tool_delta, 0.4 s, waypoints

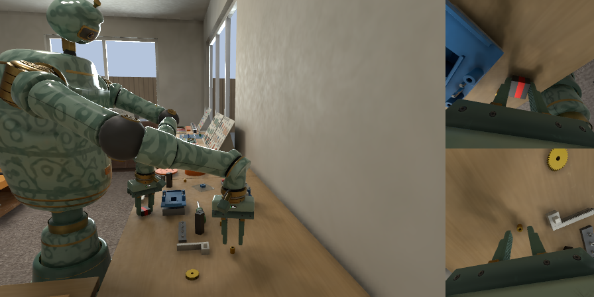R 31 394 686, 0 100 0, -100 0 10, 32. L -284 419 929, -9 99 10, -75 0 -66, 35. Base. Camera 1216, 0 20 98, 100 -1 0

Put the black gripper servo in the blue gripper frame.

R500500500500501499500 L489491455501500511489 B500500500
